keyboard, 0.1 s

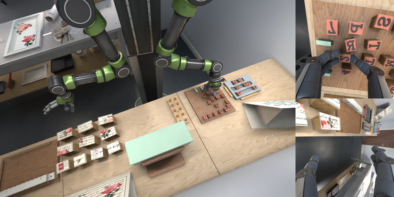R -625 717 306, -67 65 -36, -57 -76 -31, 126, tips 0 -75 146, 12 74 147, -12 74 147. L 378 908 495, -1 100 3, 36 4 -93, 23, tips 0 20 145, 12 -20 147, -12 -20 147. Base. Camera 1799, -9 89 45, 100 10 0

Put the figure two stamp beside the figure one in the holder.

L> r7 x15
